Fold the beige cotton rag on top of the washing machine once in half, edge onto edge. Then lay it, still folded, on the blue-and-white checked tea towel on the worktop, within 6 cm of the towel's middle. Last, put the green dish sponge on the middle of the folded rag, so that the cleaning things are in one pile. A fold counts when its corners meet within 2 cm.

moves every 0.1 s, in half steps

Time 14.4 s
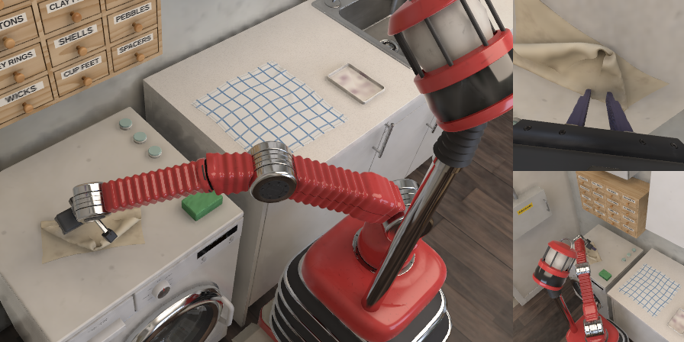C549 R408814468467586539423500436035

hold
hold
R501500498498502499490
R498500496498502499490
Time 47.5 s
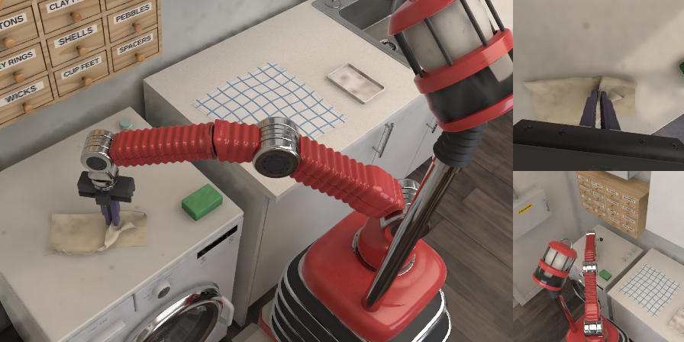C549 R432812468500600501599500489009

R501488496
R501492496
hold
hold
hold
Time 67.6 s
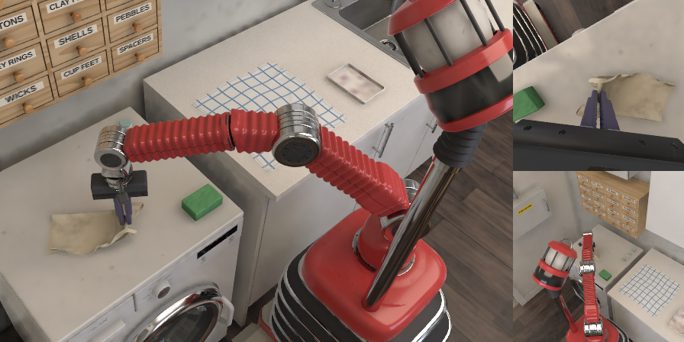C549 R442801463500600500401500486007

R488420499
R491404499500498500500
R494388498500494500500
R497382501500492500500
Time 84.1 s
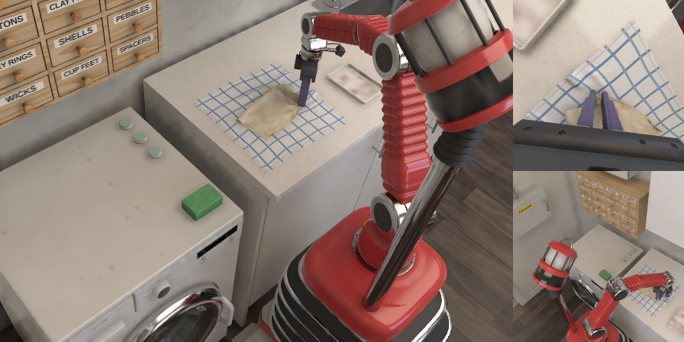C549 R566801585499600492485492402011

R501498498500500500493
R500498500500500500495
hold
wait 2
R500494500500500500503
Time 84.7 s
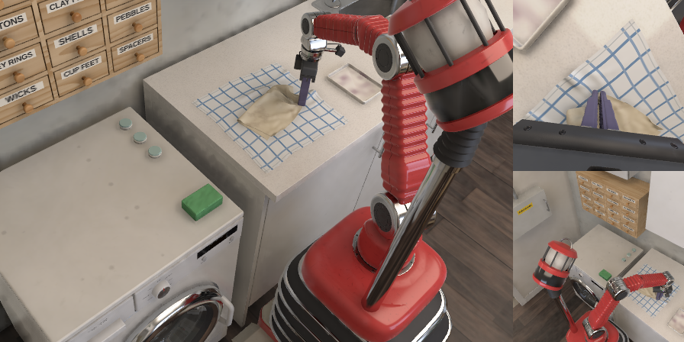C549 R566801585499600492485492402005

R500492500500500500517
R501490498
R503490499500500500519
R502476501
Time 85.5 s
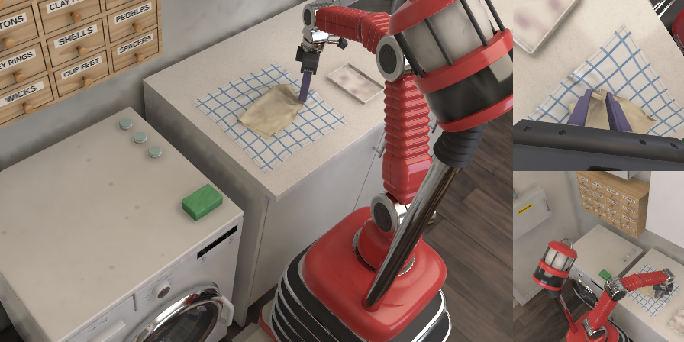C549 R566792585499600493479493402035

R493482500509532497505
R494490498509534497500
R494492498508530498500
R497494498506518499500
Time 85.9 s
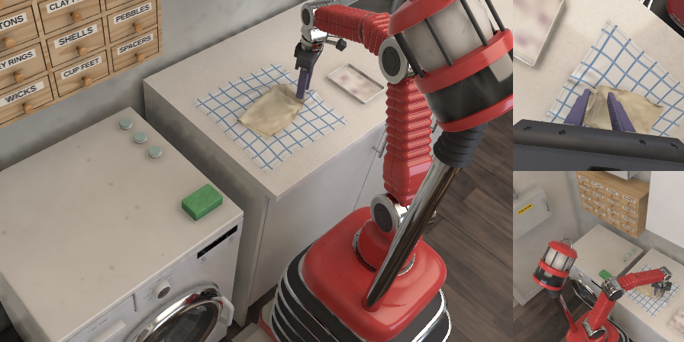C549 R565789585500600499458499409040

R498498499
hold
hold
R497498493500494500500
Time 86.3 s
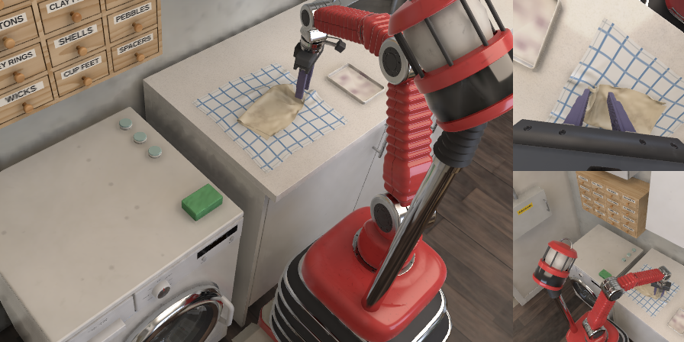C549 R564789585500600500456500410040

R493498485500484500497
R487498477500474500500
R483498472499466502500
R483500469499462502500
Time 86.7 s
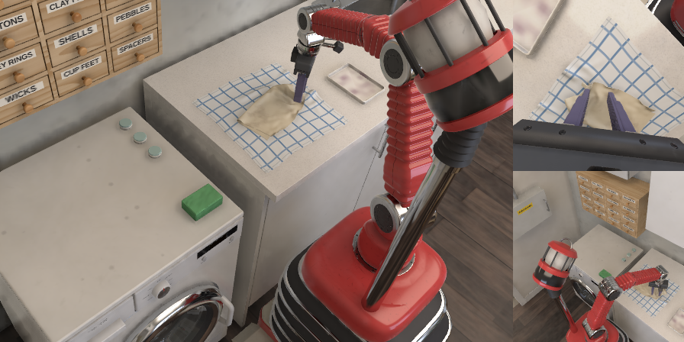C549 R562789580500600500474500403040

R484500467498460499500
R484500467500460500500
R483500469500460500496
R484500470499462502500
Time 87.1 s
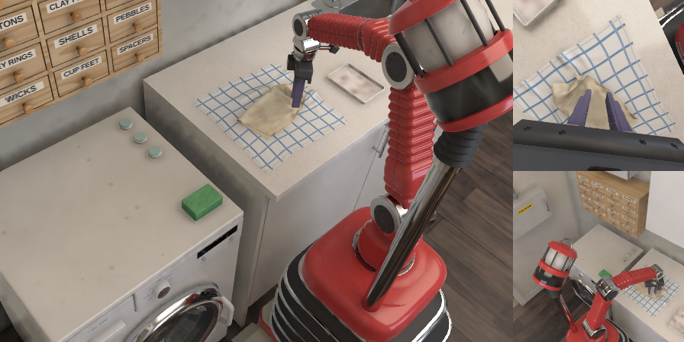C549 R558790574500600500502500400033

R483500469497462501500
R484498467500460500500
R483498469500460500497
R484500470500460500500
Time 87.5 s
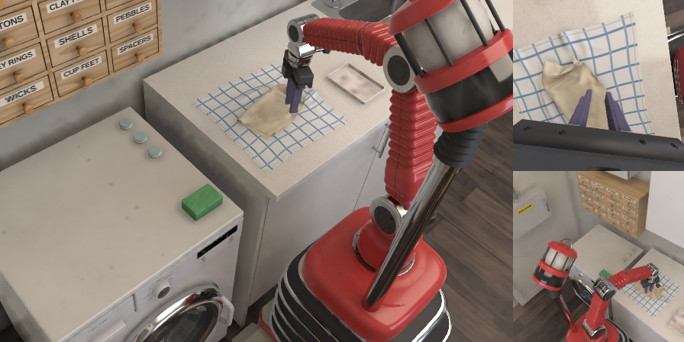C549 R555790568500600500530500405030

R484500470497462501500
R483498469499462502500
R483500469500460500497
R484500470500460500500
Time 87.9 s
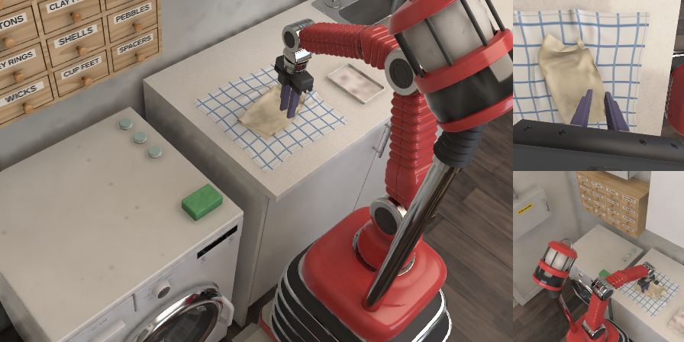C549 R551791561501600500555500417027

R483500469498460499500
R484500467497462501500
R484500467499462502497
R484502467499464502500
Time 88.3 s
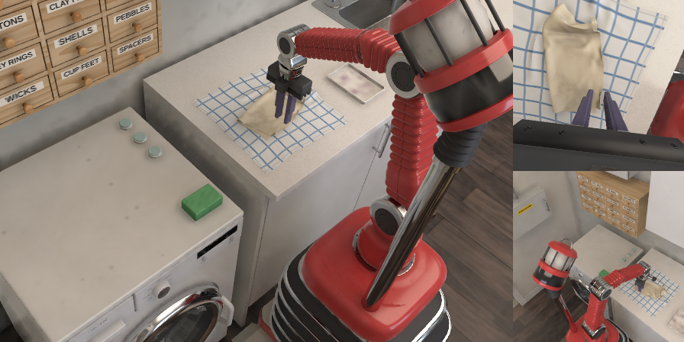C549 R548791555500600500576500435024

R481508468500468500500
R481520470500478500500
R484528474500486500500
R487532477
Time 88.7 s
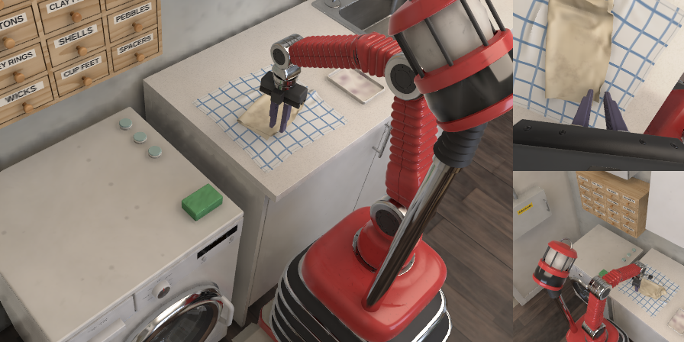C549 R544796549501600500585499447024

R488528482500498500476
R492518490
R494506498
hold
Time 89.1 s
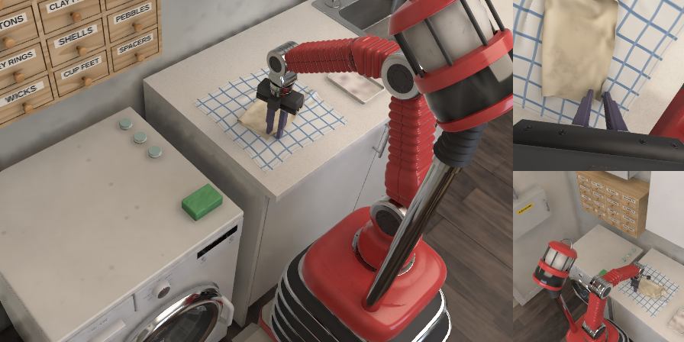C549 R542799548501600500585499447024

hold
hold
hold
hold
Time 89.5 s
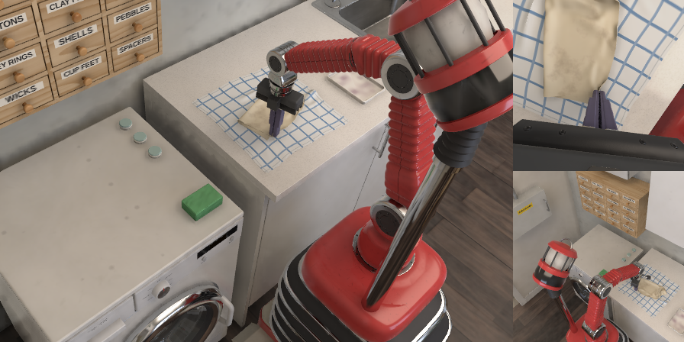C549 R542799548501600500585499447002

hold
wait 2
R495498497
R488498492499500502500
R483498489
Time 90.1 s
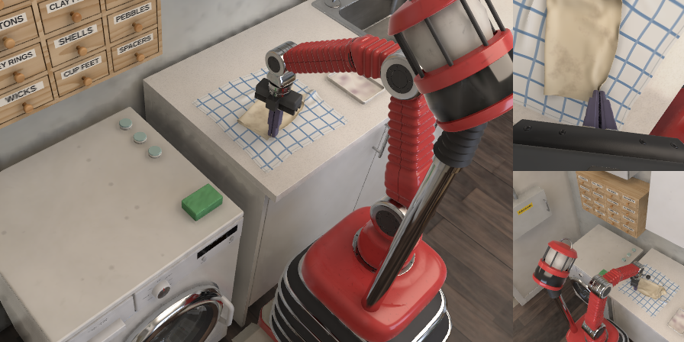C549 R541799547501600500585499447002

R483498489
R482498490
R484498491501502503500
hold
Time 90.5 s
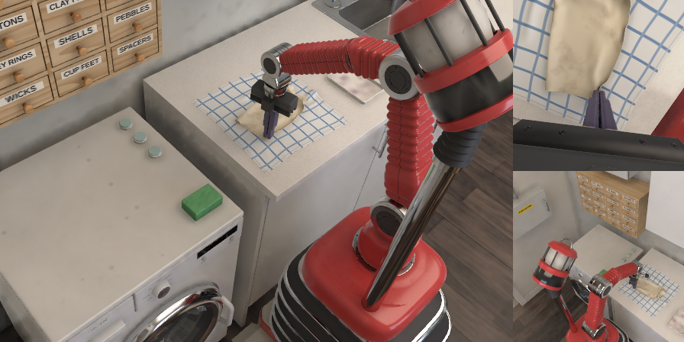C549 R537799545500600500584500446002

hold
hold
R496498492501498498500
R490498486501498498512
R491496489
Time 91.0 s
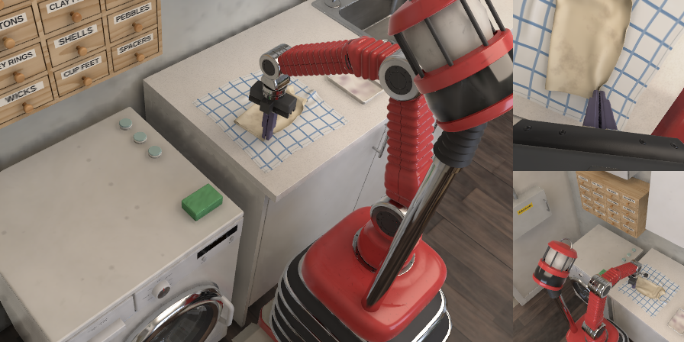C549 R536799543500600500585500447002

hold
hold
hold
hold
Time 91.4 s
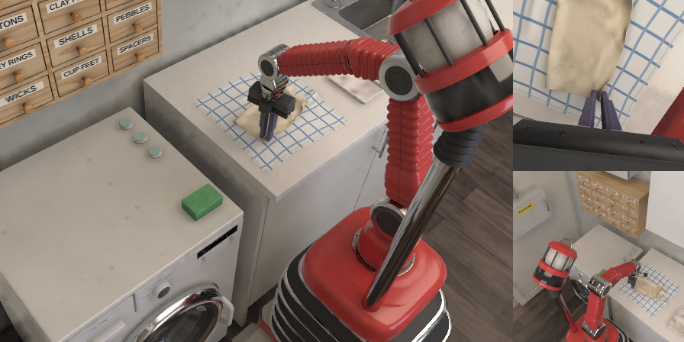C549 R536799543500600500585500447014

hold
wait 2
R500480500
R502462501498500499505
R508450506498502499500
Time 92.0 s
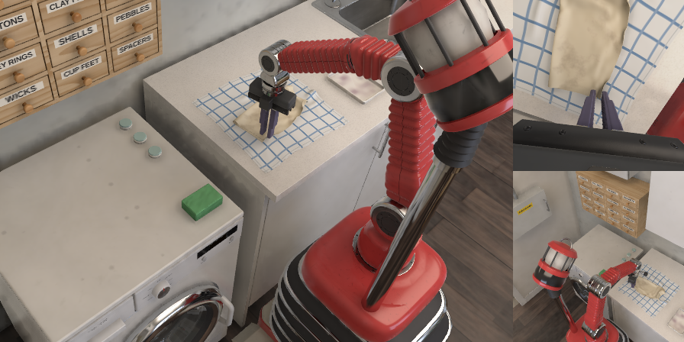C549 R536794543500600500585499447014

R521452512500506500507
R547468527500510500500
R570486543500516500505
R586500551498520499500
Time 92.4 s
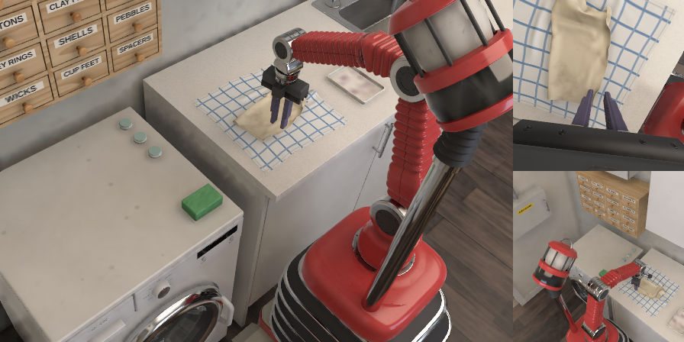C549 R547789550500600499580500440024

R590500552500520500500
R589500554500520500500
R589498554501520498505
R588500553501520498500
